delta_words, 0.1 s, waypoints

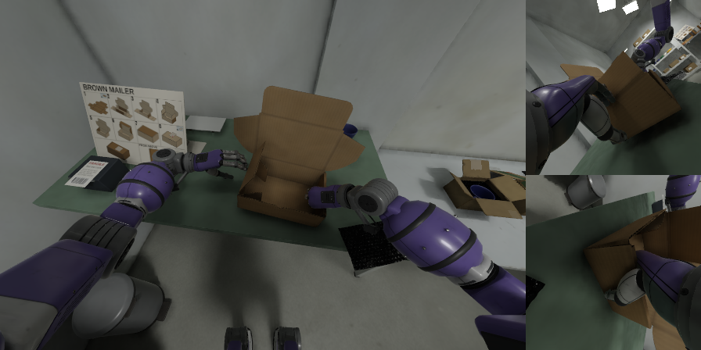R 191 525 321, 18 81 56, -98 17 7, 2, tips 18 36 124, 18 55 124, 4 52 123, -12 48 119. L -90 458 390, 75 65 14, -66 74 8, 65, tips 15 -7 124, 21 -87 125, 4 -87 126, -12 -86 122. Base. Head 0 51. Camera 1371, 0 77 63, 100 0 0

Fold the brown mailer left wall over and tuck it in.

R left 3 down 6 tipnear 1 cw 1 tipright 1 close 2t502538480i502479490m501494497r501499500 L left 2 down 1 away 1 ccw 1 tipright 4 close 6t500493500i501501501m500502500r500504500 B500500500 E502499
